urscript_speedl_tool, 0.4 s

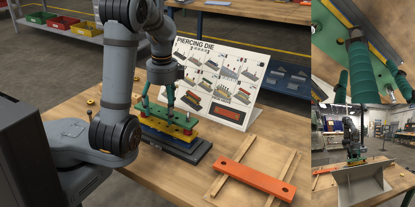R 8 562 833, 0 100 1, -60 1 -80, 94. Base. Camera 686, -2 53 85, 100 3 0

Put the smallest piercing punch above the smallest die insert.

speedl(in_tool([-0.006, -0.001, -0.035, 0.00, 0.00, 0.00]), a=5)
rq_move(68)
set_base([0.000, 0.000, 0.000])
